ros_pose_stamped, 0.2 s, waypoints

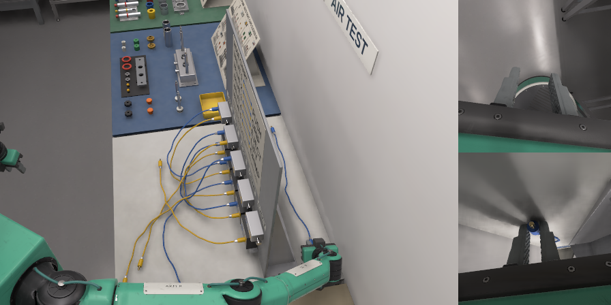R 699 -658 15, 62 40 -67, -54 84 0, 14. L 394 346 163, 25 9 -96, 34 -94 0, 40. Base. Camera -95 -759 1355, 58 31 -76, 47 -88 0
right_pose: {position: {x: 0.6987, y: -0.6585, z: 0.0155}, orientation: {x: -0.259, y: 0.876, z: 0.116, w: 0.391}}
right_gripper: {position: 0.0142}
left_pose: {position: {x: 0.3944, y: 0.3461, z: 0.1629}, orientation: {x: -0.976, y: -0.172, z: -0.132, w: 0.021}}
left_gripper: {position: 0.0397}
base: {forward: 0.0000, left: 0.0000, turn_left: 0.000}

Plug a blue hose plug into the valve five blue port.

right_pose: {position: {x: 0.6988, y: -0.6585, z: 0.0149}, orientation: {x: -0.259, y: 0.876, z: 0.115, w: 0.390}}
right_gripper: {position: 0.0004}
left_pose: {position: {x: 0.3946, y: 0.3460, z: 0.1628}, orientation: {x: -0.976, y: -0.172, z: -0.132, w: 0.020}}
base: {forward: 0.0001, left: -0.0001, turn_left: 0.000}
